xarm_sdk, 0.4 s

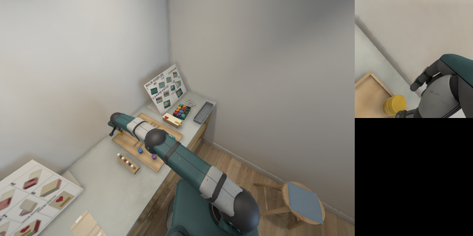R 428 699 73, 10 -4 -99, 35 94 0, 25, tips 15 19 125, 16 75 125, 7 44 74. Base. Head 9 51. Camera 15 185 815, 62 10 -78, 16 -99 0
arm.set_servo_cartesian([427.9, 698.8, 73.3, 180.0, 5.9, 159.3])
arm.set_gripper_position(220)
arm.move_thumb(15.0, 19.4, 124.6)
arm.move_index(15.5, 74.7, 125.4)
arm.move_middle(6.5, 43.6, 74.1)
base.move(0.0, 0.0, 0.0)
head.move(9.1, 51.0)

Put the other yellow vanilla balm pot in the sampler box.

arm.set_servo_cartesian([428.8, 699.3, 60.2, 179.9, 6.0, 159.2])
arm.set_gripper_position(221)
arm.move_thumb(15.1, 19.1, 124.6)
arm.move_middle(6.5, 43.7, 74.2)
